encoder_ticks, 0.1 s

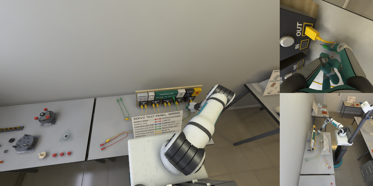R joints 52 83 74 -100 -25 -96, 520 -423 830, 50 4 -87, -74 53 -41, 26, tips 0 33 86, 19 -6 146, -4 -10 124, -11 16 147, 18 6 102. Torso joints 937. Base. Camera 15 173 1875, 59 -9 -80, -14 -99 0
2643,2994,2894,913,1763,957,26,0,33,86,19,-6,146,-4,-10,124,-11,16,147,18,6,102,937,0,0,2048

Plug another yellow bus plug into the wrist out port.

2644,3015,2871,902,1761,964,30,0,29,100,19,-6,146,-13,-18,107,-11,16,146,21,7,91,937,0,0,2048
